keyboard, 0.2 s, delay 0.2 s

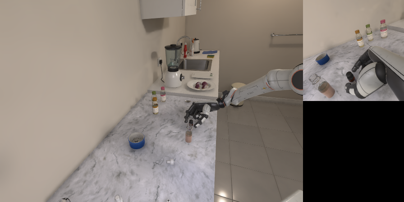R 200 565 722, -60 59 -54, -67 0 74, 25, tips 22 34 177, 21 99 178, 9 62 105, -14 57 94, -31 55 85. Camera 612, -3 49 87, 100 7 0

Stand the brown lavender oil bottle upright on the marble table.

> x1 thumb 0 2 0 index -1 -1 0
